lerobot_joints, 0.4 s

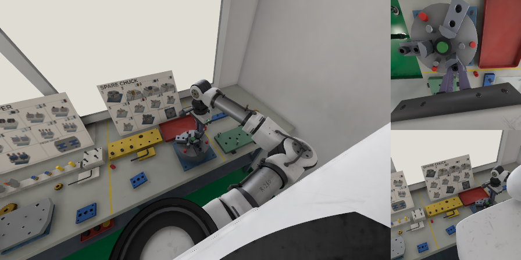R joints 87 86 -82 111 89 -99 -77, 632 -248 979, -1 0 -100, 98 18 -1, 13. Torso joints 688. Base. Head -26 49. Camera 241 -34 1477, 59 -29 -75, -44 -90 0
{"j1.pos": 87.2, "j2.pos": 86.4, "j3.pos": -82.3, "j4.pos": 111.0, "j5.pos": 89.4, "j6.pos": -98.8, "j7.pos": -76.6, "grip.pos": 12, "t1.pos": 688.3, "forward.pos": 0.0, "left.pos": 0.0, "turn_left.pos": 0.0, "pan.pos": -25.8, "tilt.pos": 48.6}

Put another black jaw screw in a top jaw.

{"j1.pos": 87.3, "j2.pos": 86.4, "j3.pos": -82.1, "j4.pos": 111.0, "j5.pos": 89.6, "j6.pos": -98.8, "j7.pos": -76.6, "grip.pos": 21, "t1.pos": 688.4, "forward.pos": -0.1, "left.pos": 0.1, "turn_left.pos": 0.0, "pan.pos": -25.8, "tilt.pos": 48.6}
